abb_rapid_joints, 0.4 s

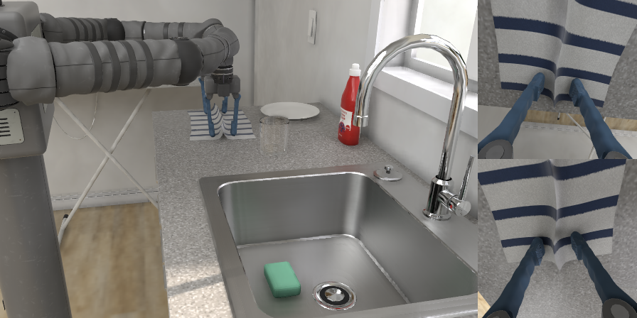R joints 86 -16 -92 49 -126 106 -50, 554 174 928, 0 0 -100, 99 -15 0, 46. L joints 79 54 -80 80 -132 110 -109, 592 402 927, 0 0 -100, -99 15 0, 44. Camera 213 -1062 1373, 28 88 -39, 95 -30 0
T_ROB_R: MoveAbsJ [86.4,-15.6,-91.5,48.9,-125.7,105.7,-50.3], vmax, fine, tool0;
T_ROB_R: g_MoveTo 46.1;
T_ROB_L: MoveAbsJ [79.3,53.8,-79.6,80.1,-132.0,110.1,-108.7], vmax, fine, tool0;
T_ROB_L: g_MoveTo 43.8;

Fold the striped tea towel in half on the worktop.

T_ROB_R: MoveAbsJ [86.0,-15.0,-91.6,49.6,-125.8,105.3,-49.9], vmax, fine, tool0;
T_ROB_R: g_MoveTo 30.3;
T_ROB_L: MoveAbsJ [78.7,53.5,-79.6,80.1,-132.0,109.6,-108.2], vmax, fine, tool0;
T_ROB_L: g_MoveTo 27.4;
